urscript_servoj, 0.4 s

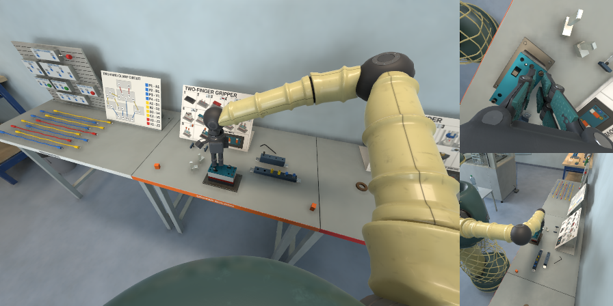R joints 106 27 62 108 98 66 -12, 684 -11 99, 1 1 -100, 100 -5 1, 13. Torso joints 706. Base. Head -6 45. Camera 132 -9 706, 70 -7 -71, -11 -99 0
servoj([1.8554, 0.4732, 1.0741, 1.8805, 1.7050, 1.1437, -0.2028])
rq_move(224)
set_torso([0.706])
set_base([0.000, 0.000, 0.0000])
set_head([-0.1055, 0.7901])

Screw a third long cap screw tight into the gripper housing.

servoj([1.8529, 0.4730, 1.0761, 1.8769, 1.7084, 1.1533, -0.2937])
rq_move(226)
set_base([0.000, 0.000, -0.0006])
